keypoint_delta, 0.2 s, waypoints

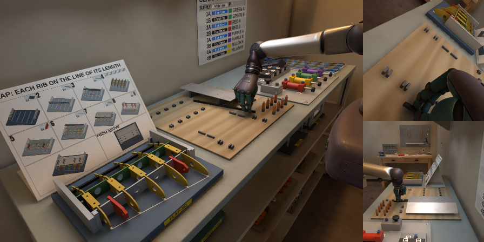R 245 413 883, 2 100 -3, -64 -1 -77, 1, tips 15 38 125, 24 54 126, 6 55 125, -10 42 56, -22 42 51. Base. Camera 444, -3 46 89, 100 7 0

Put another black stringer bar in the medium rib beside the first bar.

R523500484497500496503500503t501512496i498493497m500494497r500500500l501499500 B500500500
